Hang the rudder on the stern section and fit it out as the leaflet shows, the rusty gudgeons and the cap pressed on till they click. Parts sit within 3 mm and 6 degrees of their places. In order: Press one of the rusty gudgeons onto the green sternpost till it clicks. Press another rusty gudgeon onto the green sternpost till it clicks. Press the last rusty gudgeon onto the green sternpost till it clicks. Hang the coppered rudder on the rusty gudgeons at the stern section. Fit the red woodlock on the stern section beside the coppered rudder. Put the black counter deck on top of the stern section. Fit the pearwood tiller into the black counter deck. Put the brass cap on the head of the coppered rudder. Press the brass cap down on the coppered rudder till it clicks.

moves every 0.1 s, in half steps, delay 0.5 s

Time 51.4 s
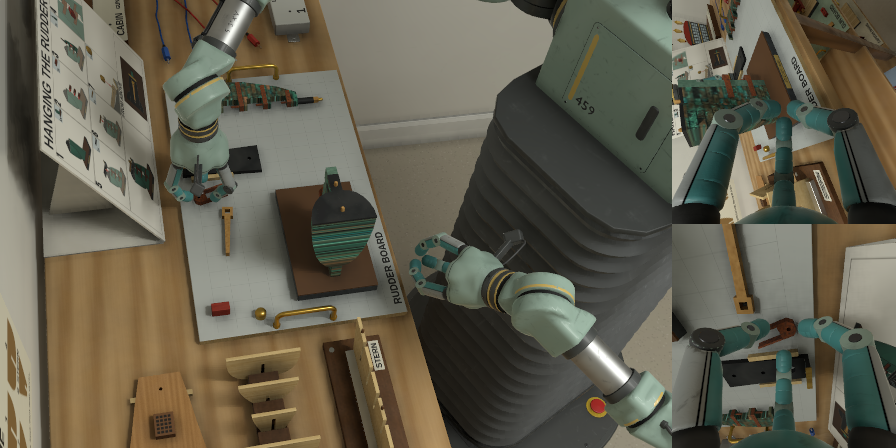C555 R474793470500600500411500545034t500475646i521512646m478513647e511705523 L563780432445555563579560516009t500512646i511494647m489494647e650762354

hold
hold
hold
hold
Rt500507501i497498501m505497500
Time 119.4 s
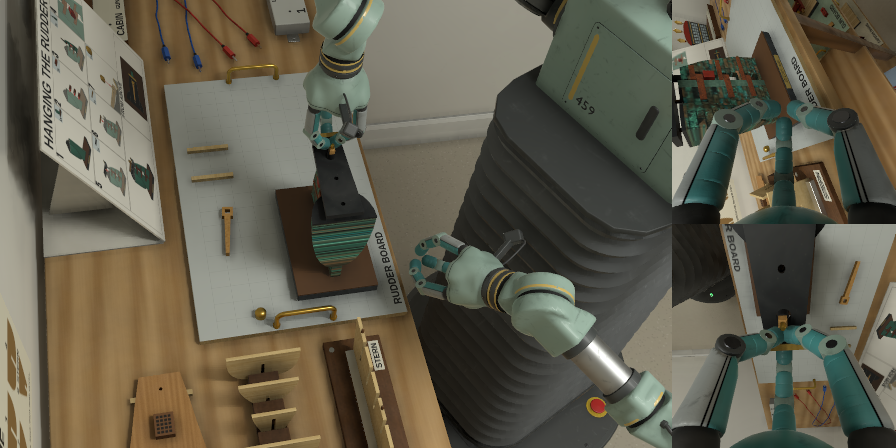C555 R524751465498600497406499535002t500493645i506503646m489507647e518673533 L563780432445555563579560516009t500512646i511494647m489494647e650763354

Rt501510494
Rt501510494
Rt501505497i495499497m509494495
Rt500500501i499500500m501500500
Rt500499500i501501500m499501500
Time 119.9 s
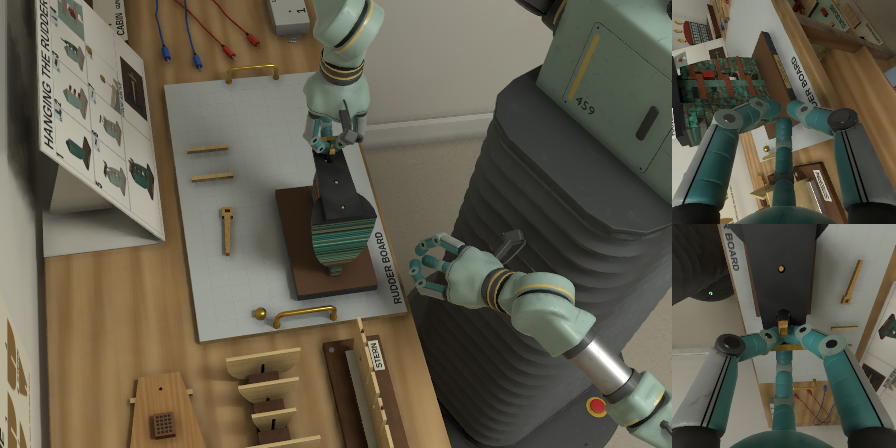C555 R524753464498600499406498535002t500493645i506503646m489507647e517674532 L563780432445555563579560516009t500512646i511494647m489494647e650763354

Rt500498500i502502500m498501500
Rt500496499i503502499m497501499
Rt500491500i509506500m494503499
Rt500491500i509506500
Rt500494501m498501500
Rt500497501i503502501
hold
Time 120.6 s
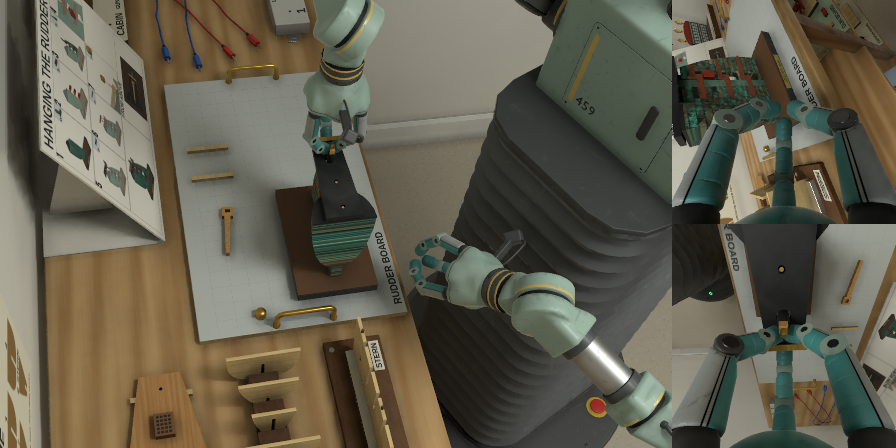C555 R524753464498600499406498535006t500491646i508504646m487508647e517674532 L563780432445555563579560516009t500512646i511494647m489494647e650763354

hold
hold
R502466500e509478498
R500438500500502500500
R495424497500514500500
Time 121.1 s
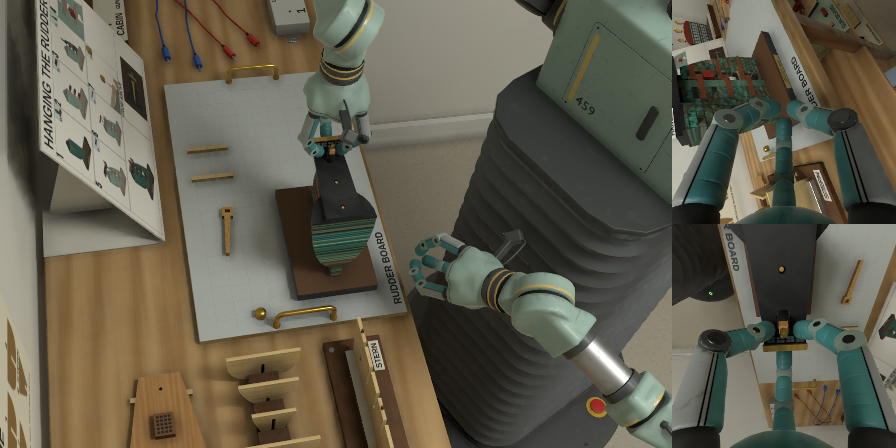C555 R524753464498600499406498535024t500480646i518510647m483510647e517674532 L563780432445555563579560516009t500512646i511494647m489494647e650763354

R487432495500528500500t500499500
R469460492500546500500
R451486488500560500500
R440514486498576498500
R434532485498586500500t500499500i501501500m499500500
R438544486498594500500
R444550487498596500500
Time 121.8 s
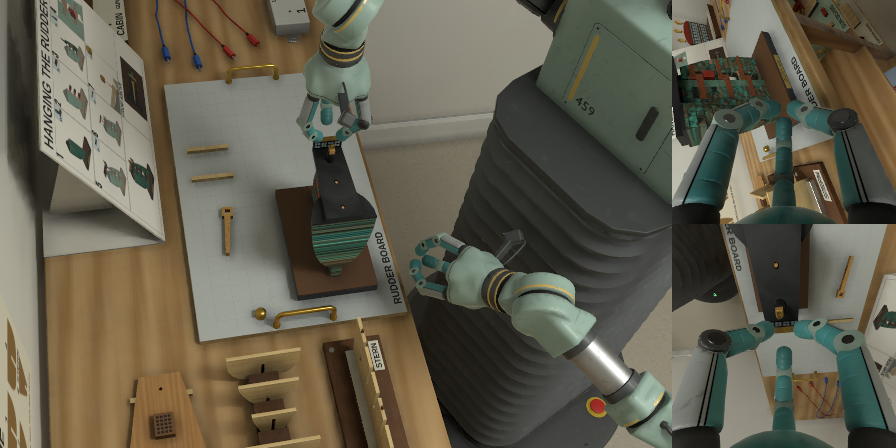C555 R523743464498600499409498541024t500480647i518510647m483510647e520669533 L563780432445555563579560516009t500512646i511494647m489494647e650763354

R449554490498596500500e481536472
R453556491498596500500m499501500
R457558491500596500500
R459558490500596500500
R463560491500598500500
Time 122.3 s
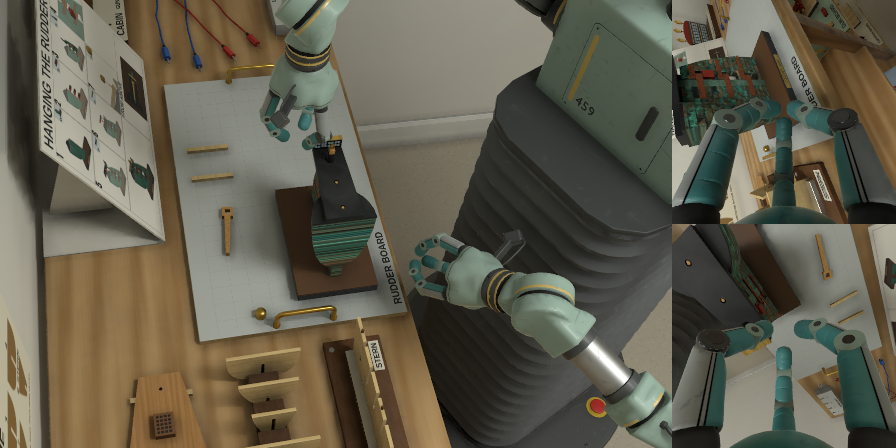C555 R511745461499600499442500582026t500479647i518510647m482510647e517672530 L563780431445555563579560516009t500512646i511494647m489494647e650763354

R465562491498598500500
R467564493498598502500
R467564493500596502500
R467566493500596500500
R467570491500596500500
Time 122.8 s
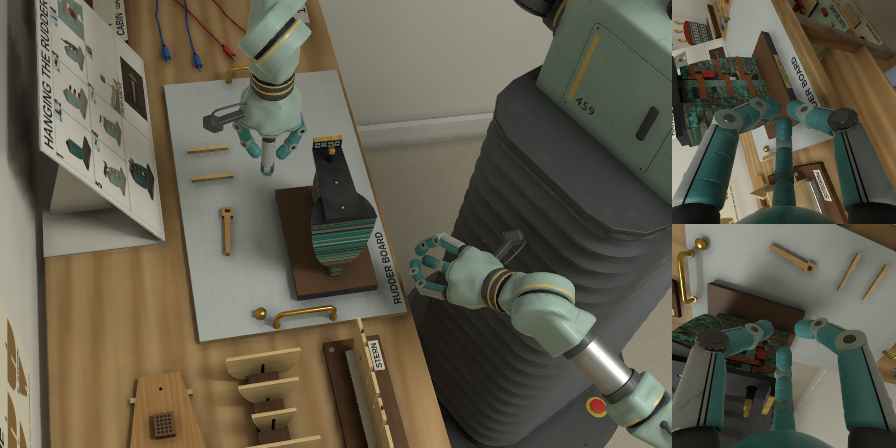C555 R500757459499600500508500600027t500479647i519511647m481511647e514680526 L563780432445555563579560516009t500512646i511494647m489494647e650763354

R469576494500598500500e490550467
R471580494500596500500e492558470
R476582495500584500500e494558470
R484576497500568502500e495554475
R492554498500544502500
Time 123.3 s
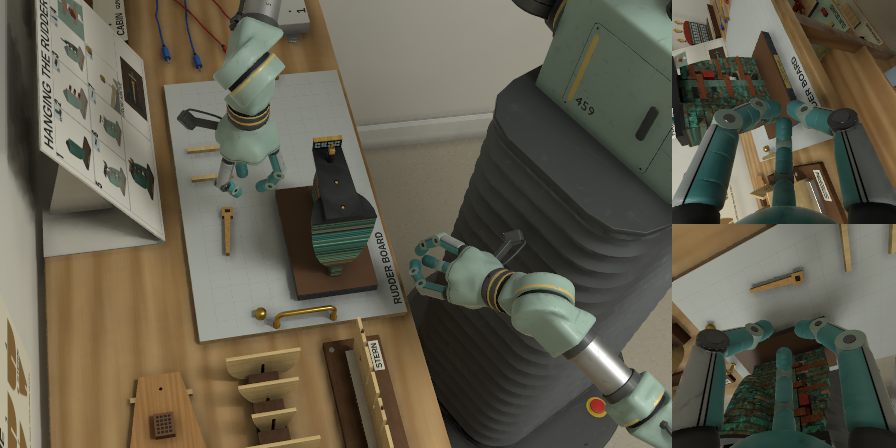C555 R493771457500600500570500571027t500479647i519511647m481511647e511690521 L563780432445555563579560516009t500512646i511494647m489494647e650763354

hold
hold
hold
hold
R506510501
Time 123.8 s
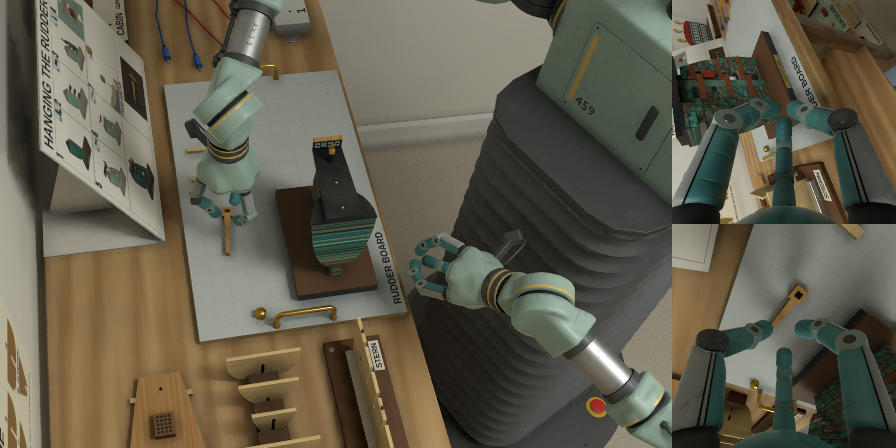C555 R486788455500600500599500516027t500479647i519511647m481511647e510701516 L563780432445555563579560516009t500512646i511494647m489494647e650763354

R508524500
R508534500
R506534499498500500500
R504524501
R504514501
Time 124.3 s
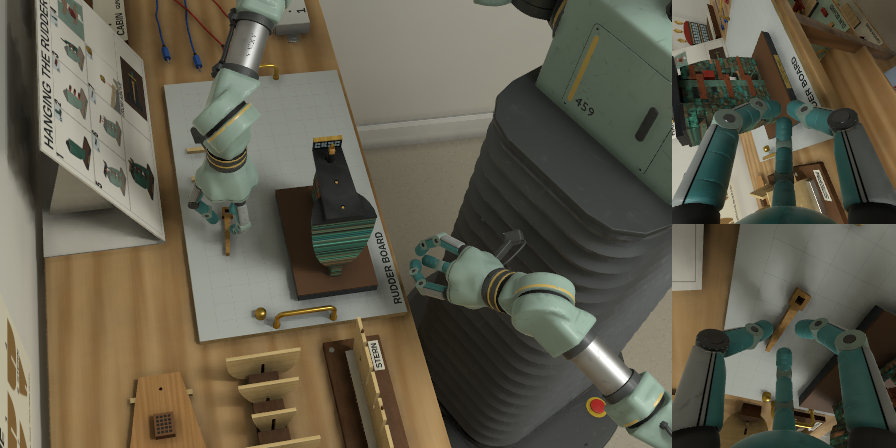C555 R486792455500600500600500506027t500479647i519511647m481511647e510703515 L563780432445555563579560516009t500512646i511494647m489494647e650763354

R502504500
R502500500
hold
hold
R502498500i501500500
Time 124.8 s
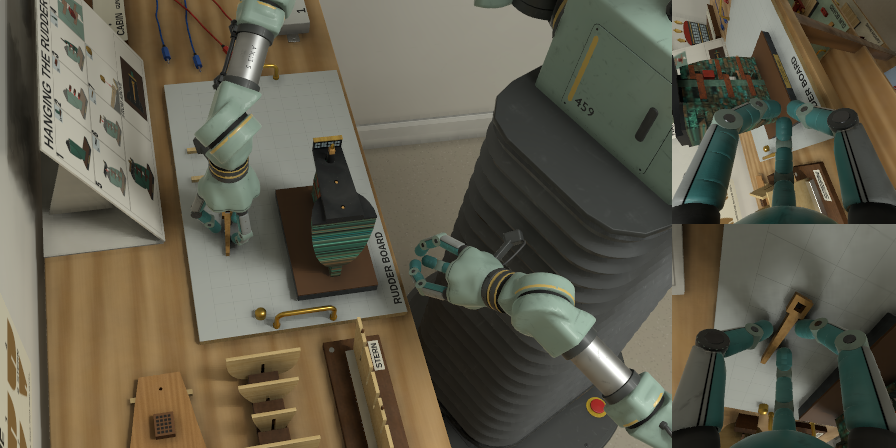C555 R487798455500600500600500506027t500479647i519511647m481511647e510707515 L563780431445555563579560516009t500512646i511494647m489494647e650763354

Rt500504500i496498500m504498500
Rt500510500m509495500
Rt500505500i496497500m504497500
Rt500505500i495497500m505497500
Rt500501500i495497500m504498500
Ri497498500m502499500
Rt500504498i496497497m504497497
Rt500508496i494496495m507495495
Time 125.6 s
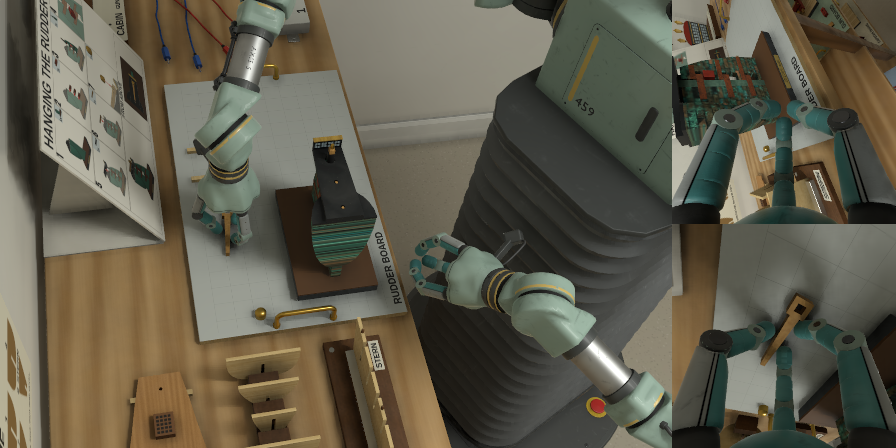C555 R487799455500600500600500506020t500483647i516510647m484509647e510707514 L563780432445555563579560516009t500512646i511494647m489494647e650763354

hold
Rt500508496i497496498m504495497
Rt500507497i499496500m502495499
Ri499495500m501494499
hold
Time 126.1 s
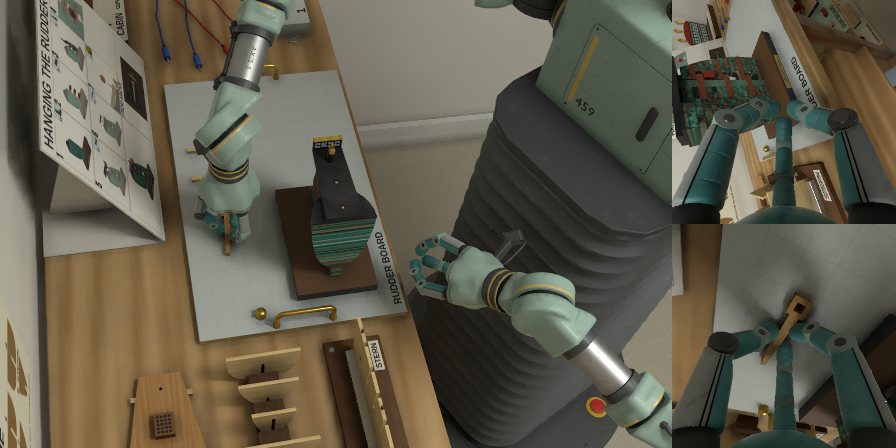C555 R487798455500600499600500506012t500485647i512507647m489507647e510707515 L563780432445555563579560516009t500512646i511494647m489494647e650763354

hold
R502468500
R504436501500498500500t500508496i500495498m501494498
R509398498500496500500
R516378499500496500500
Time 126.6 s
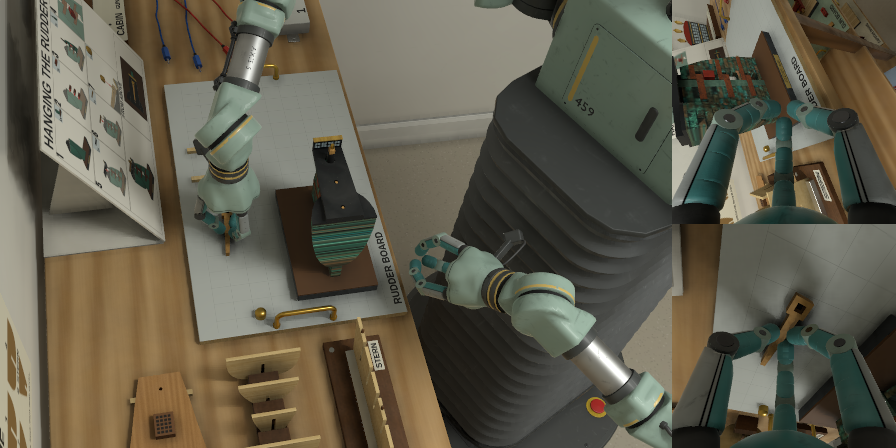C555 R487799455500600499600500506007t500486647i509507645m492507645e510707515 L563780432445555563579560516009t500512646i511494647m489494647e650763354

R527366497500494500500i501495499m500494498
R538364495500494500500
R552370494502492500500
R565376492502492500500
R581388492502492498500
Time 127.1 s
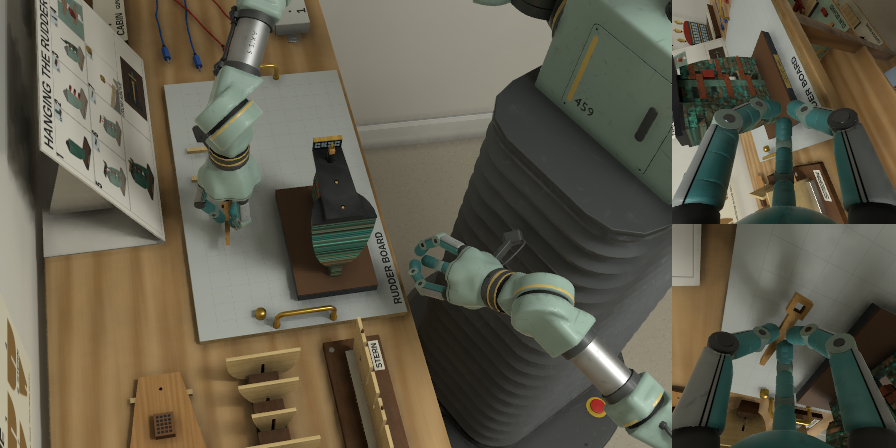C555 R487788455500600499600500507007t500486647i509506645m492506645e510703516 L563780432445555563579560516009t500512646i511494647m489494647e650763354

R594396488500492498500
R605408486500494498500e513442498
R611416485500494500500
R613428486500494500500
R608442489500494500500
